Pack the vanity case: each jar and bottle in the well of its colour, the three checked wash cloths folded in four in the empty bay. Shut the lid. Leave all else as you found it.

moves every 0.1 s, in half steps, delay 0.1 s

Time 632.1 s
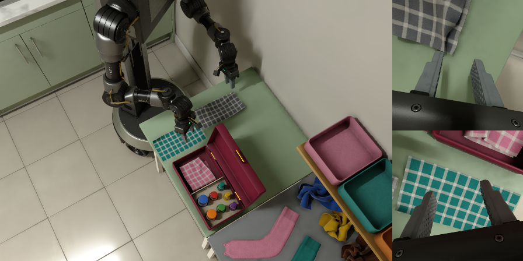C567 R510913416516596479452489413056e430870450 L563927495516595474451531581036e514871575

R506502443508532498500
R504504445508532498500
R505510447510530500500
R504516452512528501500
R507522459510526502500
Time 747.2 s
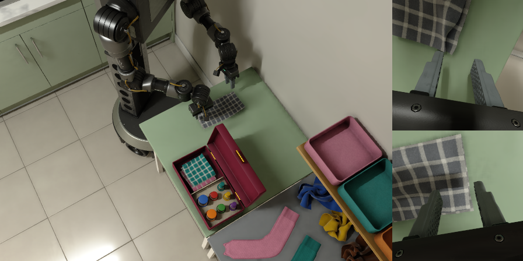C567 R525931453505600503412505452042e447872470 L563927495516595474451531581036e514871575

hold
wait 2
R501502498
R501506498
R503510499500502500500
R503512499
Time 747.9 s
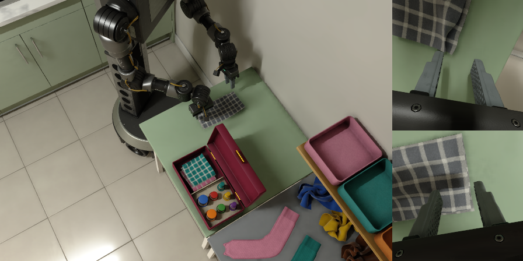C567 R526931454505600503412506452042e447872470 L563927495516595474451531581036e514871575

R503516499500502500500
R501518498500502500500
R501518498
R501516498500502500500
R501514498
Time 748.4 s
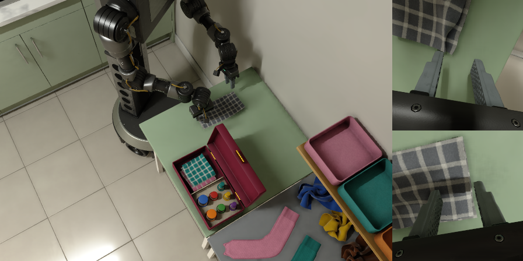C567 R526936453505600503411506454042e449872470 L563927495516595474451531581036e514871575

R501510498
R500510500
R500508500
R500508500
R500506500
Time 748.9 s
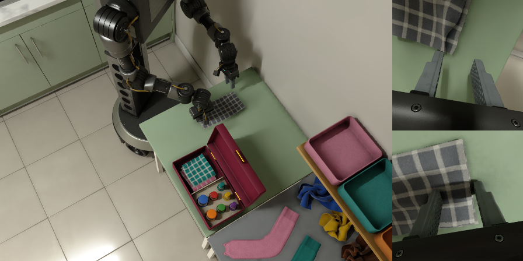C567 R526938453505600503411506454042e449872470 L563927495516595474451531581036e514871575

R500504500
R500502500
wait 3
R500502500500500500495
R502502501501500498500
R503502502501500498490
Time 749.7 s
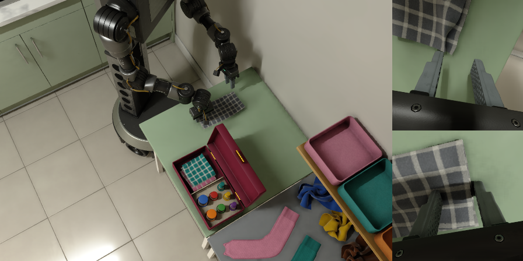C567 R526939453505600503411505454041e449872470 L563927495516595474451531581036e514871575

R507502505
R508502506501500498494
R509502504
R507500505501500496494
R507500505
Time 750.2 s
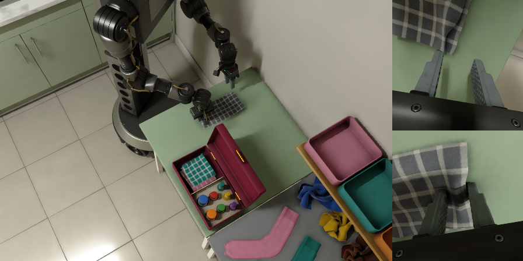C567 R527939454506600503411506455021e450872471 L563927495516595474451531581036e514871575

R507502505501500498495
R508500503501500498500
R506500502501500498494
R506500502501500498500
R505500503501500498497
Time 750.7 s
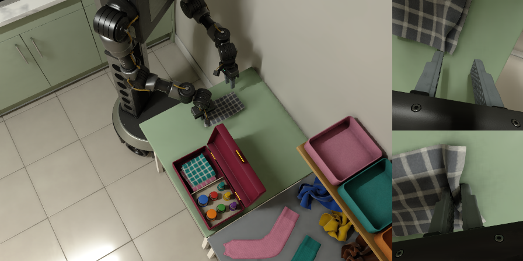C567 R529939455507600504411508455011e451872472 L563927495516595474451531581036e514871575

R505500503
R505500503
R506500502501500498500
hold
R502500501
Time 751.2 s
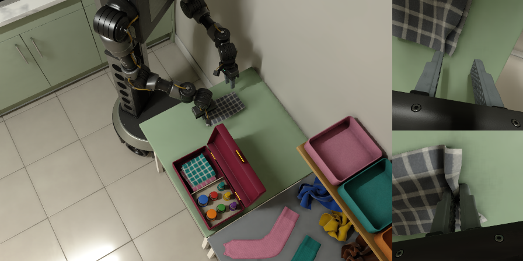C567 R531939455509599505411510455008e452872472 L563927495516595474451531581036e514871575

R502500501
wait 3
R500498500
hold
R500496500
R500494500
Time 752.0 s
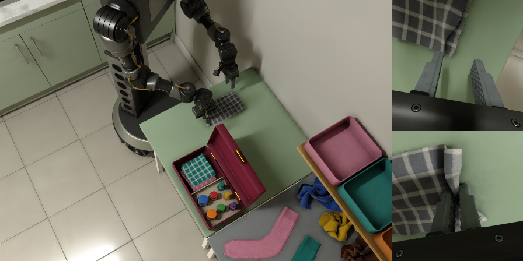C567 R531939455509599505411510455008e452872473 L563927495516595474451531581036e514871575

R500492500
R498490499
R500488500
R500486500499500502500
R500486500498500503500
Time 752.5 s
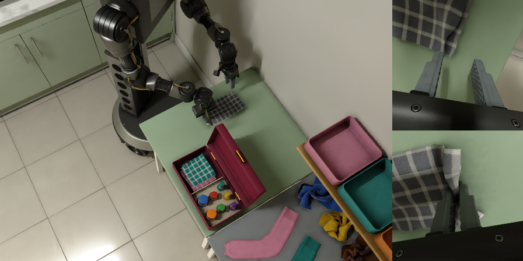C567 R531937455509599505411510455008e451872473 L563927495516595474451531581036e514871575

R498482499497500505500
R498482499
R498484499499500504500
R498488499499500504500
R500492500
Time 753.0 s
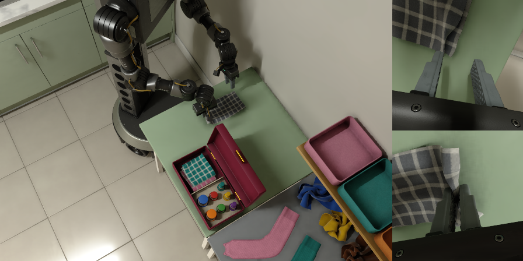C567 R530933455505600503411506455008e452872470 L563927495516595474451531581036e514871575

R499496502
R500498500
hold
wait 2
R498494499498498499500
R497490498497496498500
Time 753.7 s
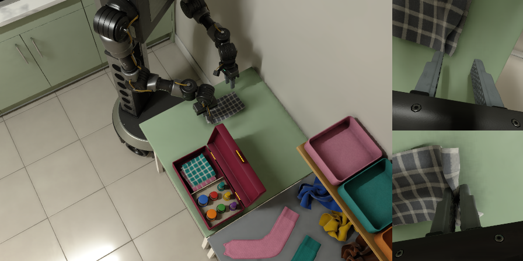C567 R530932455505600503411505454008e452872469 L563927495516595474451531581036e514871575

R493482493492494497500
R492474490490490493500
R490464486487486491500
R488456482486484488500
R488452479485482487500
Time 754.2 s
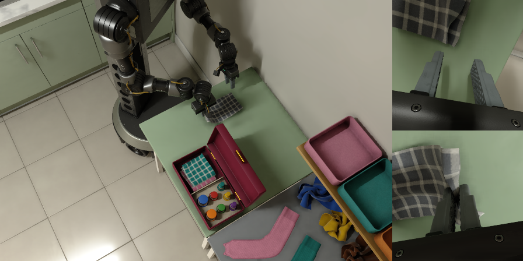C567 R529926453509600496415506448008e447872465 L563927495516595474451531581036e514871575

R486450481485480487500
R485452480484480489500
R484454477484480491500
R483458476483478493500
R483462476483476496500e475490456
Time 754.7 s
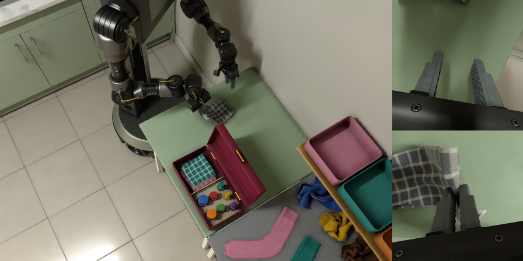C567 R526915448520597485424506435008e437871452 L563927495516595474451531581036e514871575

R482464473482474497500e476488457
R482464470481474499500e478486455
R483464471480474498500e475482451
R483464471481472496500e474480450
R482464473482472495500
